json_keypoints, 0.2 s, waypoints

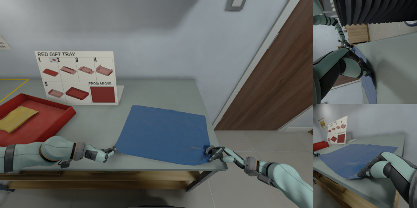R 343 -221 804, -12 84 -52, 98 18 7, 0, tips 8 50 100, 17 36 103, 4 69 106. L 384 190 801, 61 -38 -70, 48 88 -5, 0, tips 11 -41 103, 18 -37 104, 2 -38 105. Base. Head 0 36. Camera 176 0 1315, 69 0 -73, 0 -100 0
{"right": {"points": [357.1, -322.4, 866.5, 333.4, -222.9, 803.0, 353.0, -219.3, 804.5], "thumb": [7.5, 50.0, 100.4], "index": [17.3, 35.9, 103.2], "middle": [3.9, 69.5, 105.7]}, "left": {"points": [310.5, 235.1, 884.0, 388.7, 198.6, 800.0, 379.1, 181.1, 801.0], "thumb": [10.8, -40.8, 102.8], "index": [17.9, -36.8, 103.5], "middle": [2.1, -38.3, 105.4]}, "base": [0.0, 0.0, 0.000], "head": [0.001, 0.629]}

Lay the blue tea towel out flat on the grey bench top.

{"right": {"points": [358.0, -330.4, 867.2, 334.2, -230.9, 803.7, 353.9, -227.3, 805.1], "thumb": [15.0, 61.5, 95.0], "index": [15.1, 25.7, 97.7], "middle": [3.9, 69.6, 105.6]}, "left": {"points": [311.4, 235.1, 882.6, 389.5, 198.6, 798.6, 379.9, 181.1, 799.7], "thumb": [13.8, -45.8, 99.7], "index": [17.0, -34.8, 101.5], "middle": [3.1, -38.3, 103.4]}, "base": [0.0, -0.2, 0.000], "head": [0.003, 0.631]}
